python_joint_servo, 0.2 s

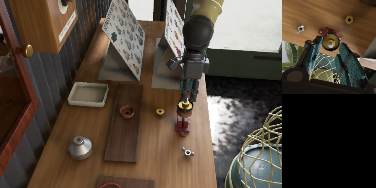R joints 138 2 46 103 -39 -54 64, 640 106 959, 0 1 -100, -4 -100 -1, 42. Torso joints 530. Base. Camera 801 801 1585, 0 -74 -68, -100 -1 1
arm.servo_j([2.416, 0.041, 0.801, 1.804, -0.673, -0.935, 1.124])
arm.gripper.move(0.042)
torso.move(0.530)
base.move(0.000, 0.000, 0.000)

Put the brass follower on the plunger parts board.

arm.servo_j([2.393, 0.022, 0.771, 1.820, -0.692, -0.889, 1.174])
